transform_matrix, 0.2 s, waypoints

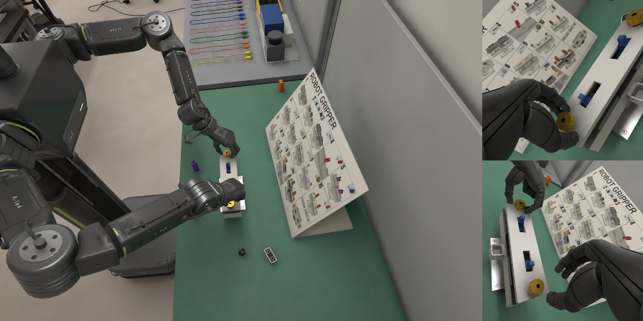R 561 -226 176, -1 0 -100, 72 69 0, 28, tips 13 19 104, 20 60 106, 6 59 105, -9 34 55, -18 33 50. L 551 -22 122, 0 0 -100, -94 33 0, 28, tips 13 -19 104, 20 -60 105, 6 -60 105, -8 -33 55, -18 -33 50. Base. Camera 614 -592 912, -2 56 -83, 100 -7 -7
right matrix: -0.691 0.723 -0.006 0.561 0.723 0.691 0.001 -0.226 0.005 -0.003 -1.000 0.176; gripper: 0.028; thumb: 0.013 0.019 0.104; index: 0.020 0.060 0.106; middle: 0.006 0.059 0.105; ring: -0.009 0.034 0.055; little: -0.018 0.033 0.050
left matrix: -0.330 -0.944 -0.003 0.551 -0.944 0.330 -0.003 -0.022 0.004 0.001 -1.000 0.122; gripper: 0.028; thumb: 0.013 -0.019 0.104; index: 0.020 -0.060 0.105; middle: 0.006 -0.060 0.105; ring: -0.008 -0.033 0.055; little: -0.018 -0.033 0.050
base: 0.000 0.000 0.000

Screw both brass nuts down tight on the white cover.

right middle: 0.006 0.059 0.106; ring: -0.009 0.034 0.054; little: -0.018 0.033 0.049
left matrix: -0.331 -0.944 -0.003 0.556 -0.944 0.331 -0.003 -0.024 0.004 0.001 -1.000 0.123; gripper: 0.022; thumb: 0.013 -0.023 0.104; index: 0.020 -0.055 0.105; middle: 0.006 -0.055 0.105; ring: -0.009 -0.033 0.055; little: -0.017 -0.033 0.050
